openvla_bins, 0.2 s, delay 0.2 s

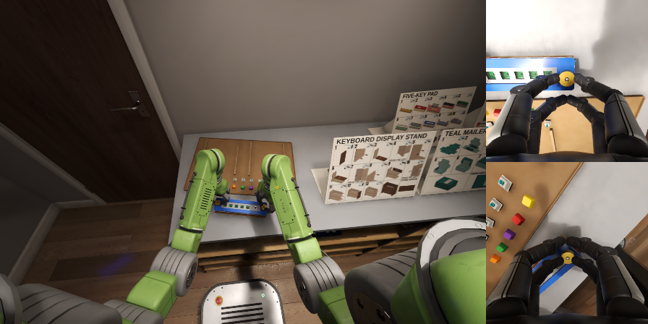R 99 172 765, -1 62 79, 61 63 -49, 1, tips 18 -10 145, 18 7 144, -18 15 146, -18 -13 145. L -105 154 787, 0 61 79, -99 -11 9, 18, tips 20 16 147, 18 -18 147, -18 -5 143, -18 6 143. Base. Head -6 52. Camera 768, 0 -61 -79

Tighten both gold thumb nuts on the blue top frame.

128 128 128 128 128 128 21 128 128 128 128 128 128 128 127 128 128 128 128 128 128 128 128 131 132 7 128 128 128 128 128 128 128 128 128 128 128 128 128 128 128 128 128
